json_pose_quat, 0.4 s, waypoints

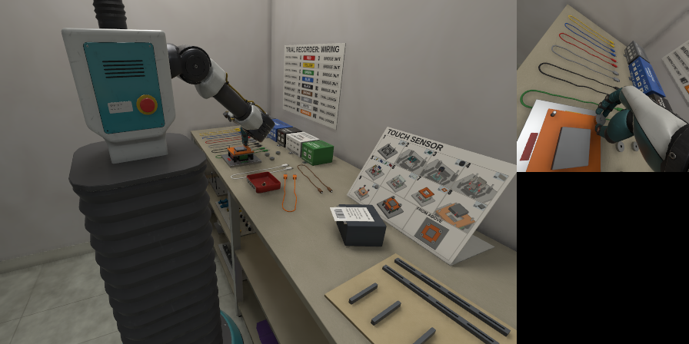R 452 -565 80, 1 1 -100, 89 -46 0, 17, tips 12 31 124, 25 61 125, 6 65 126, -10 40 58, -21 40 53. Base. Camera -815 46 534, 80 -44 -41, -48 -88 -1
{"arm": {"position": [0.452, -0.565, 0.080], "rotation": [0.002, -0.856, -0.518, -0.004], "gripper": 0.017, "thumb": [0.012, 0.031, 0.124], "index": [0.025, 0.061, 0.125], "middle": [0.006, 0.065, 0.126], "ring": [-0.010, 0.040, 0.058], "little": [-0.021, 0.040, 0.053]}, "base": [0.000, 0.000, 0.000]}

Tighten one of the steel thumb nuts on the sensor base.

{"arm": {"position": [0.451, -0.567, 0.079], "rotation": [0.002, -0.993, -0.118, -0.002], "gripper": 0.003, "thumb": [0.019, 0.038, 0.122], "index": [0.023, 0.056, 0.124], "middle": [0.006, 0.057, 0.123], "ring": [-0.011, 0.042, 0.056], "little": [-0.022, 0.042, 0.051]}}
